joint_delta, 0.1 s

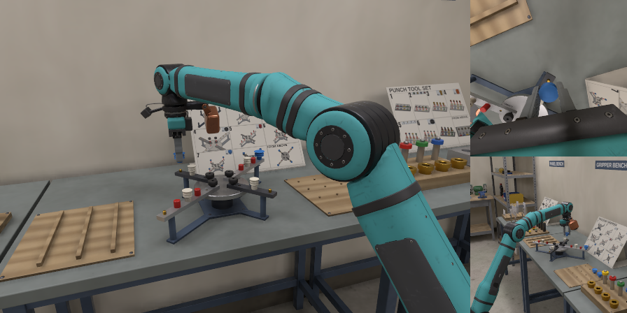R joints -20 30 57 0 93 121, 889 308 127, 0 -1 -100, 98 -18 0, 31. Camera -25 487 412, 89 -35 -30, -37 -93 -2

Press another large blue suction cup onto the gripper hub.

R500500500500500500470
